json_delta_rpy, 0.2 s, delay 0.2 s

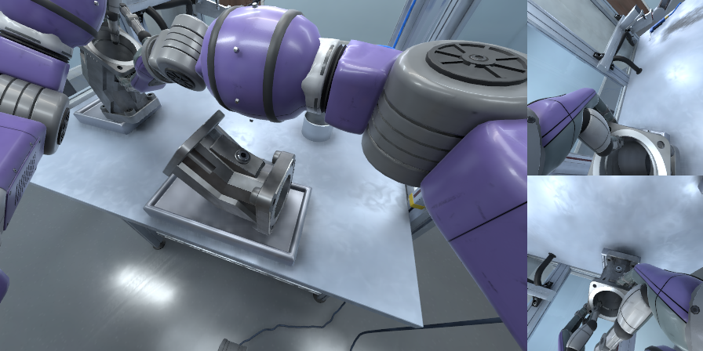R 515 423 207, 40 86 33, -5 38 -92, 96, tips 15 -12 123, 22 109 123, 3 111 124, -13 110 121. L 570 514 204, -13 28 -95, -73 -67 -10, 13, tips 13 -32 124, 17 -58 124, 3 -61 125, -13 -58 122. Camera 178 28 349, 60 21 -77, 33 -94 0

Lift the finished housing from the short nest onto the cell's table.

{"right": {"position": {"x": 0.8, "y": -0.2, "z": 2.4}, "grip": 0.95, "index": {"index_x": -1.4, "index_y": -2.1, "index_z": 0.8}, "middle": {"middle_x": -0.2, "middle_y": -1.7, "middle_z": -0.2}, "ring": {"ring_x": -0.6, "ring_y": -2.0, "ring_z": 0.5}}, "left": {"position": {"x": 0.1, "y": 0.1, "z": 1.6}, "rotation": {"roll": -0.5, "pitch": 0.2, "yaw": 0.5}, "grip": 0.00}}
